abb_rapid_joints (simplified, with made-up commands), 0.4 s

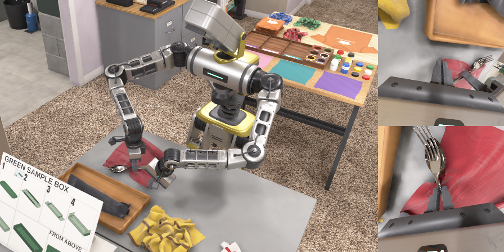R joints 75 36 -96 95 -103 77 -78, 446 -151 839, 0 0 -100, -67 -74 1, 9. L joints 61 18 -75 77 76 -65 57, 488 -27 843, 3 -45 -89, 7 -89 45, 3. Torso joints 432. Base. Camera 1328 688 1952, -67 -44 -59, -58 81 5
T_ROB_R: MoveAbsJ [75.3,36.5,-96.1,94.6,-103.1,76.7,-77.6], v10, fine, tool0;
T_ROB_R: g_MoveTo 8.6;
T_ROB_L: MoveAbsJ [60.5,17.8,-75.2,76.7,76.4,-65.0,56.6], v10, fine, tool0;
T_ROB_L: g_MoveTo 2.5;
Set_torso [432.1];
Set_base [0.0,0.0,0.0];

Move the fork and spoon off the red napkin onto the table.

T_ROB_R: g_MoveTo 0.0;
T_ROB_L: g_MoveTo 5.5;
Set_base [-0.1,0.0,0.0];
